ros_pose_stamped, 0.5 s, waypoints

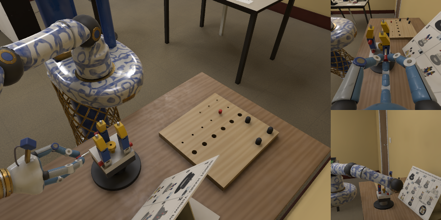R 460 -267 182, -1 91 -42, 86 -20 -47, 8, tips 0 -13 146, 11 6 146, -9 5 145. Base. Camera 873 -322 704, -54 45 -71, 66 75 -2
pose: {position: {x: 0.4603, y: -0.2669, z: 0.1825}, orientation: {x: -0.730, y: -0.419, z: -0.263, w: 0.472}}
gripper: {position: 0.0078}
thumb: {thumb_x: 0.0000, thumb_y: -0.0128, thumb_z: 0.1461}
index: {index_x: 0.0108, index_y: 0.0060, index_z: 0.1464}
middle: {middle_x: -0.0091, middle_y: 0.0053, middle_z: 0.1454}
base: {forward: 0.0000, left: 0.0000, turn_left: 0.000}

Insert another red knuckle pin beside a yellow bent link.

pose: {position: {x: 0.4608, y: -0.2532, z: 0.1672}, orientation: {x: -0.731, y: -0.421, z: -0.261, w: 0.470}}
gripper: {position: 0.0000}
thumb: {thumb_x: 0.0010, thumb_y: -0.0038, thumb_z: 0.1411}
index: {index_x: -0.0002, index_y: -0.0040, index_z: 0.1384}
middle: {middle_x: -0.0052, middle_y: 0.0034, middle_z: 0.1434}
base: {forward: 0.0002, left: -0.0004, turn_left: 0.000}
